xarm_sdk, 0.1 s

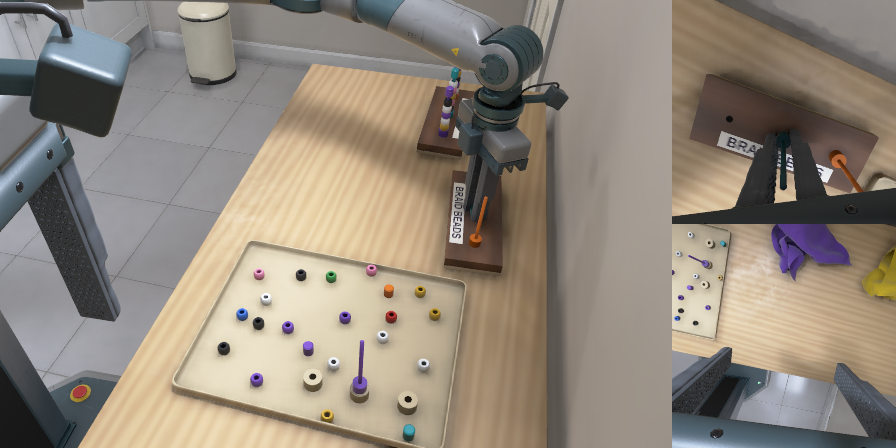R 478 -312 369, 0 0 -100, 0 -100 0, 128. L 758 291 37, 0 1 -100, 47 -88 -1, 16. Base. Camera 669 -451 655, -13 72 -68, 98 18 0
right.set_servo_cartesian([477.5, -312.1, 369.3, -180.0, 0.0, 0.0])
right.set_gripper_position(850)
left.set_servo_cartesian([758.3, 291.3, 37.1, -179.6, -0.1, 28.2])
left.set_gripper_position(109)
base.move(0.0, 0.0, 0.0)

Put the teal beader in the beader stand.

right.set_servo_cartesian([479.6, -311.8, 368.8, -180.0, 0.2, 0.0])
left.set_servo_cartesian([758.8, 290.7, 35.3, -179.6, -0.1, 27.7])
left.set_gripper_position(209)
